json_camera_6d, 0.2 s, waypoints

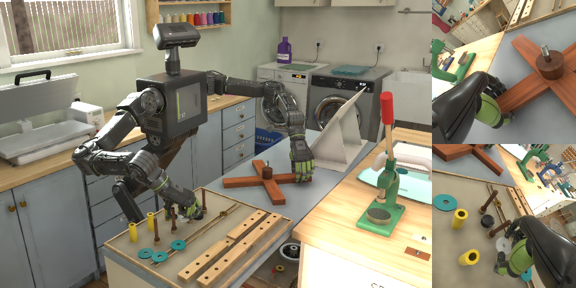R -99 231 1135, 2 93 36, 100 -4 6, 20, tips 17 23 107, 17 69 108, 6 45 64, -10 42 58, -22 41 52. L 310 123 1439, 2 93 36, -11 -36 93, 39, tips 15 -19 125, 21 -72 126, 4 -74 124, -12 -72 122, -28 -70 109. Base. Camera 663, -2 -93 -36
{"right": {"position": [-0.099, 0.231, 1.135], "rotation": [-0.071, -0.357, 0.931, 0.997, -0.040, 0.060], "gripper": 0.020, "thumb": [0.017, 0.023, 0.107], "index": [0.017, 0.069, 0.108], "middle": [0.006, 0.045, 0.064], "ring": [-0.010, 0.042, 0.058], "little": [-0.022, 0.041, 0.052]}, "left": {"position": [0.310, 0.123, 1.439], "rotation": [-0.994, 0.059, -0.095, -0.110, -0.357, 0.928], "gripper": 0.039, "thumb": [0.015, -0.019, 0.125], "index": [0.021, -0.072, 0.126], "middle": [0.004, -0.074, 0.124], "ring": [-0.012, -0.072, 0.122], "little": [-0.028, -0.070, 0.109]}, "base": [0.000, 0.000, 0.000]}

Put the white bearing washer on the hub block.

{"right": {"position": [-0.099, 0.212, 1.127], "rotation": [-0.071, -0.358, 0.931, 0.997, -0.041, 0.061], "gripper": 0.005, "thumb": [0.017, 0.026, 0.106], "index": [0.018, 0.064, 0.106], "middle": [0.006, 0.045, 0.064], "ring": [-0.010, 0.041, 0.058], "little": [-0.021, 0.040, 0.053]}, "left": {"position": [0.310, 0.123, 1.439], "rotation": [-0.994, 0.060, -0.095, -0.110, -0.357, 0.928], "gripper": 0.024, "thumb": [0.017, -0.038, 0.121], "index": [0.020, -0.060, 0.123], "middle": [0.004, -0.072, 0.124], "ring": [-0.012, -0.068, 0.121], "little": [-0.028, -0.070, 0.109]}, "base": [0.000, 0.000, 0.000]}
